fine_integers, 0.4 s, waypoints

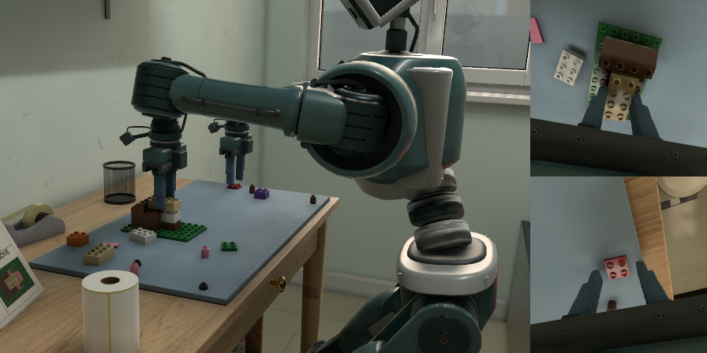R 499 -393 40, 1 0 -100, -7 -100 0, 48. L 491 22 80, 0 0 -100, 0 -100 0, 31. Base. Camera -134 1160 449, 32 -92 -23, -94 -34 4
49880,-39321,4034,-31395,1136,-150,4762,49129,2154,8015,-31395,57,-49,3061,0,0,0

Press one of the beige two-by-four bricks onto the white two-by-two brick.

49873,-39253,4051,-31395,1135,-150,4762,49129,2154,7815,-31398,36,-50,0,-10,1,0
